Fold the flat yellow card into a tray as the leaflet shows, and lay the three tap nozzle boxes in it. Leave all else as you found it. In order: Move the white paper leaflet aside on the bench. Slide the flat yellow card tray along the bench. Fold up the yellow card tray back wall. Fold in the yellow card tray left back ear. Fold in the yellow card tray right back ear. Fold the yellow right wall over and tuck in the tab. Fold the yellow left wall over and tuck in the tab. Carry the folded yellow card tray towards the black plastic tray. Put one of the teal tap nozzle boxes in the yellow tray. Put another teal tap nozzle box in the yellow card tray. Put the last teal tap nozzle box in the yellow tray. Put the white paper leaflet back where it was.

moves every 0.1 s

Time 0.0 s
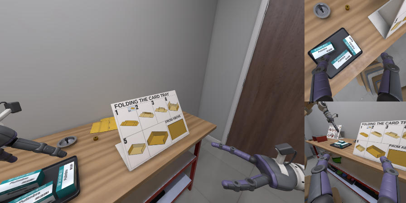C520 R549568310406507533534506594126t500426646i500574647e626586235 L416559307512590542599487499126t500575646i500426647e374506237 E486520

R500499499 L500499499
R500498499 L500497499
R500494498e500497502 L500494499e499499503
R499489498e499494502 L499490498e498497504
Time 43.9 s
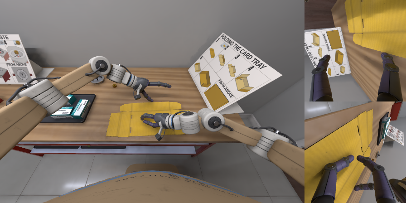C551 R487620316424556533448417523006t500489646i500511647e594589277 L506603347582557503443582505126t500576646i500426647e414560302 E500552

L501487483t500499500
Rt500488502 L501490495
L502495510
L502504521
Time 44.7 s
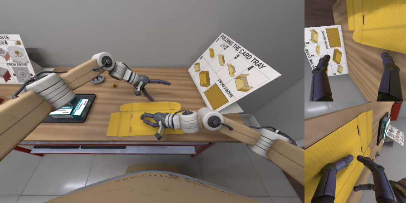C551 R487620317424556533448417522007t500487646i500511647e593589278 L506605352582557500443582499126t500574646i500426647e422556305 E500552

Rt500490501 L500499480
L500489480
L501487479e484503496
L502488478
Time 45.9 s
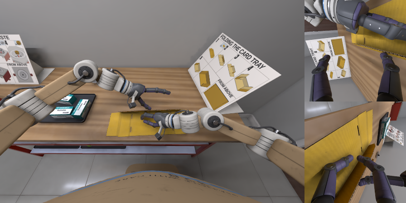C551 R487620317424556533448417522007t500487647i500511647e593589278 L502599331582558502442582500126t500573646i500426647e402565297 E500552

Rt500491501 L486514487
L491510492
Lt500511496
Rt500491501 Lt500515494
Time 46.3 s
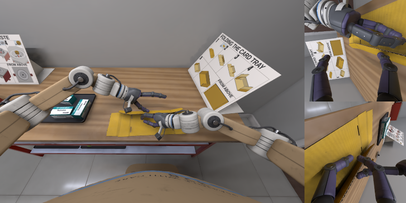C551 R487620317424556533448417522007t500488646i500511647e593589278 L499602329582557502443582501124t500567649i500426647e399568294 E500552

Rt500492501 Lt500517493
L498503496t500519492
L495494503497499501500t500520491
L490484512497498501500t500521491
Rt500491501 L482476520t500516492
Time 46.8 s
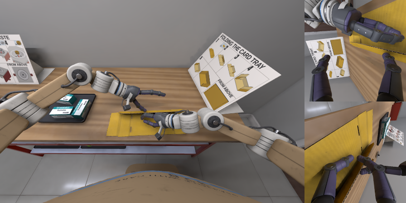C551 R487620317424556533448417522006t500488646i500511647e593589278 L497599331582557502443582500126t500582643i500426647e398565295 E500552

L475474524t500507496
L466480521499499500500t500501500
L460490515t500496502
L457500509t500489506
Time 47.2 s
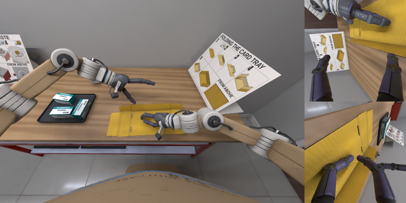C551 R487620317424556533448417522006t500489646i500511647e594589278 L484592339582557502443582498126t500587640i500426647e393558296 E500552

L456506506t500489505
L462515502t500492504
L470523500t500496502
L482530498
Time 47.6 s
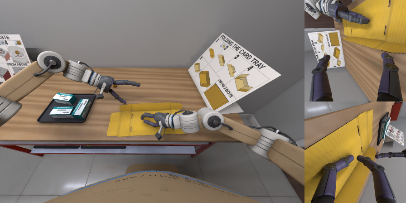C551 R487620318424556533448417522006t500489646i500511647e594589278 L468597341582557502443582498126t500576646i500426647e386558291 E500552

L489531495500499500500t500499500
L496517485500495501500
Rt500490502 L500499476500490501500
L508487472500486500500e474509470
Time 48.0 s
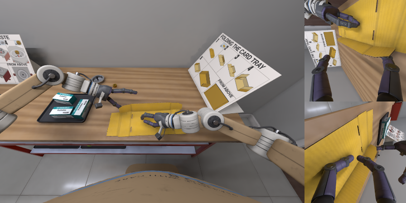C551 R487620317425557533448417522006t500488646i500511647e594589278 L465605336581558508443582494126t500575646i500426647e380564283 E500552

L517486473500484500500
L527489481500484500500
Rt500491501 L534492490500483499500
L537497501500483499500
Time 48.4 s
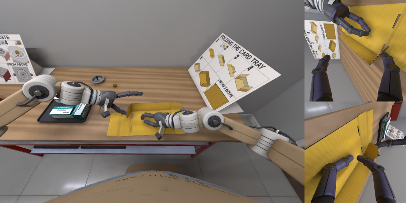C551 R487620318424556533448417522007t500488646i500511647e594589279 L474600329577558527445582481126t500575646i500426647e378568278 E500552

L534501511500484500500t500499501
Rt500491501 L528505518500485500500
L520507521500487500500t500498501
L511505515500492500500
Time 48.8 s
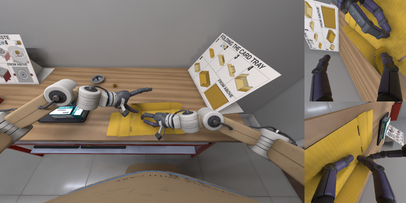C551 R487620318424556533448417522006t500488646i500511647e594589279 L485602335570558542451581469126t500575646i500426647e388573284 E500552

L504499506
L498483501499500499500
L494470501496500498500
L493474499487496495500
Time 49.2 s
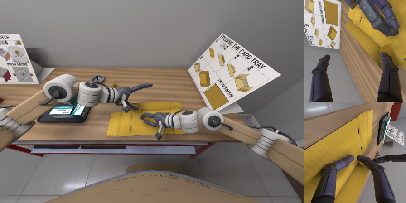C551 R487620318424556533448417522006t500488646i500511647e594589279 L485597337570558542453581466126t500574646i500426647e388570286 E500552

L493488496478490492500
L493499494473487491500
Rt500490501 L493505494472486491500t500500499
L494507494472486491500
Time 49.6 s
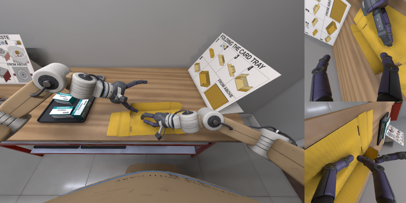C551 R487620318424556533448417522006t500488646i500511647e594589279 L482595335571562533471569434126t500574646i500426647e387567288 E500552

L494508494472486491500t500501500
L494508493473486491500t500501500
L494510493474487490500
L495515493474487491500
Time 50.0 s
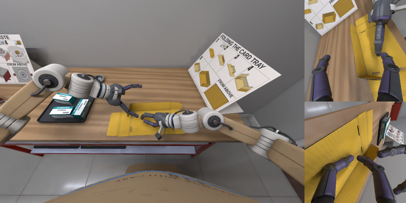C551 R487620318424556533448417522006t500489646i500511647e594589279 L479599332574563523494540409126t500575646i500426647e386569286 E500552

L495522494476488492500
Rt500489502 L497529496485492495500
L499533498494497497500
L501532499
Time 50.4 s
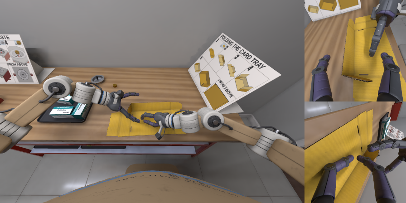C551 R487620318424556533448417522007t500488646i500511647e594589279 L477610330577562517508517402126t500575646i500426647e386575281 E500552

L501527499
L501517500
Le499499499
hold
